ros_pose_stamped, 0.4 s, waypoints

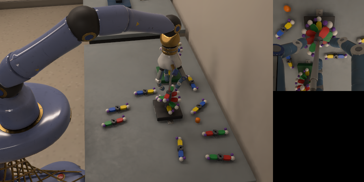R 630 77 935, 4 -9 -99, -86 51 -8, 52, tips 0 -34 147, 30 17 147, -29 17 147. Base. Camera 380 -711 1675, 11 72 -69, 99 -15 0
pose: {position: {x: 0.6297, y: 0.0774, z: 0.9346}, orientation: {x: 0.492, y: -0.869, z: 0.050, w: 0.007}}
gripper: {position: 0.0522}
thumb: {thumb_x: 0.0000, thumb_y: -0.0343, thumb_z: 0.1466}
index: {index_x: 0.0296, index_y: 0.0168, index_z: 0.1470}
middle: {middle_x: -0.0293, middle_y: 0.0173, middle_z: 0.1466}
base: {forward: 0.0000, left: 0.0000, turn_left: 0.000}

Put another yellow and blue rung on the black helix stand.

pose: {position: {x: 0.6441, y: 0.1462, z: 0.9382}, orientation: {x: 0.356, y: -0.934, z: 0.021, w: 0.000}}
gripper: {position: 0.0524}
thumb: {thumb_x: 0.0000, thumb_y: -0.0347, thumb_z: 0.1466}
index: {index_x: 0.0297, index_y: 0.0170, index_z: 0.1471}
middle: {middle_x: -0.0295, middle_y: 0.0173, middle_z: 0.1466}
base: {forward: 0.0000, left: 0.0001, turn_left: 0.000}
